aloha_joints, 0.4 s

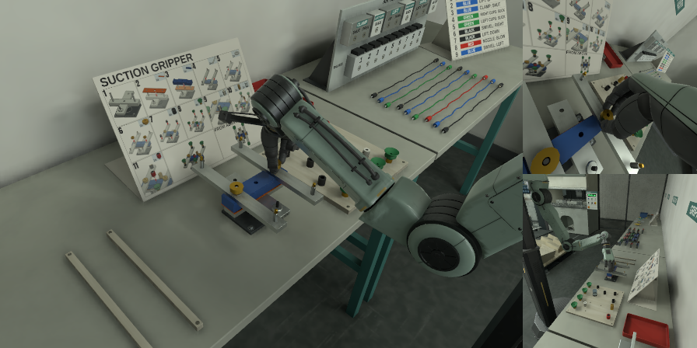R joints 58 19 95 -37 -97 57, 278 -534 108, -4 -2 -100, -59 -81 4, 20, tips 18 36 148, 31 76 150, 8 75 149, -13 52 68. Torso joints 749. Base. Camera 611 143 669, -32 -71 -62, -93 36 6
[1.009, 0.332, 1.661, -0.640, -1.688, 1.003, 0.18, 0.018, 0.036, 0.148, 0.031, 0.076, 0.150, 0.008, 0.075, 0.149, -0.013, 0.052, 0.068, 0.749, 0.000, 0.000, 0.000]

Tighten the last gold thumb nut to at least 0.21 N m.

[0.980, 0.435, 1.502, -0.726, -1.854, 1.288, 0.19, 0.019, 0.035, 0.148, 0.031, 0.077, 0.150, 0.008, 0.076, 0.149, -0.013, 0.052, 0.068, 0.749, 0.000, 0.000, 0.000]
